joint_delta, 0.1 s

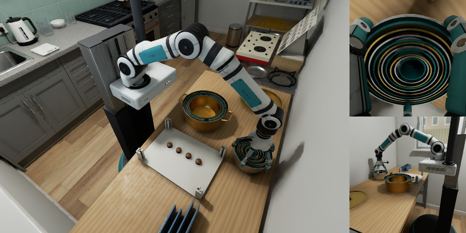R joints -8 55 73 0 52 -74, 713 89 86, 0 0 -100, 16 99 0, 158, tips 0 -90 146, 87 -29 144, 56 77 143, -56 76 143, -87 -29 145. Torso joints 763. Base. Camera 706 -472 835, -43 52 -74, 79 61 -3

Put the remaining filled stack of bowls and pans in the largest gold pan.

R501475504500521498497t500537505i449517505m467455507r533456507l552518505 B500500500
